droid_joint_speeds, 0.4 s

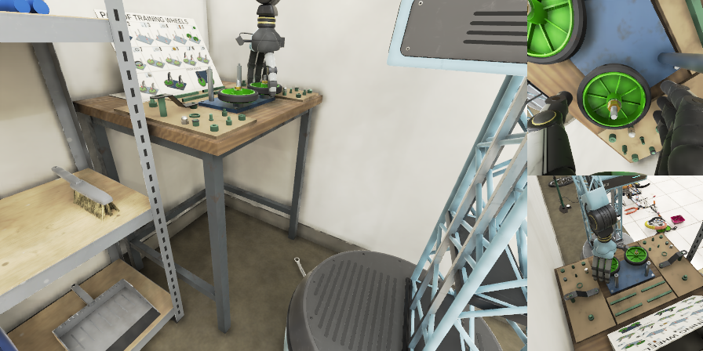R joints 51 44 32 115 -42 33 55, 594 -252 858, 0 0 -100, 72 -69 0, 150, tips 0 -87 176, 30 85 178, 0 86 178, -30 86 178. Torso joints 531. Base. Camera 146 586 1012, 40 -78 -49, -88 -48 3

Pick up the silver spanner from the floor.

[0.05, -0.09, 0.07, 0.01, 0.09, 0.07, -0.07, 0.02, 0.000, 0.000, 0.000, 0.000, 0.000, 0.000, 0.000, 0.000, 0.000, 0.000, 0.000, 0.000, 0.000, 0.000, 0.000, 0.000]
